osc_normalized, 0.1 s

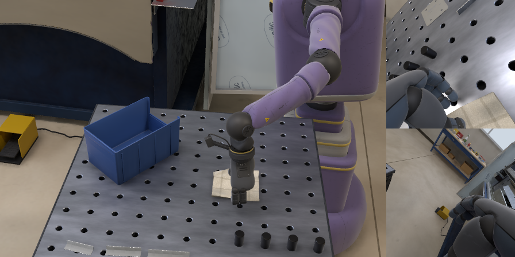R 412 37 1143, 0 0 -100, 100 0 0, 83, tips 17 -11 104, 26 92 107, 7 92 107. L 267 786 844, 4 -44 -90, 28 -86 43, 26, tips 17 -19 105, 26 -61 107, 7 -61 107. Camera 217 1809 1815, 13 -79 -60, -98 -18 2

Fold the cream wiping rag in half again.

[0.000, 0.000, 0.000, 0.000, 0.000, 0.000, -1.00, 0.000, 0.000, 0.000, 0.000, 0.000, 0.000, 0.000, 0.000, 0.000, -0.018, 0.002, 0.050, 0.005, -0.013, -0.059, 0.36, 0.000, 0.000, 0.000, 0.000, 0.000, 0.000, 0.000, 0.000, 0.000]
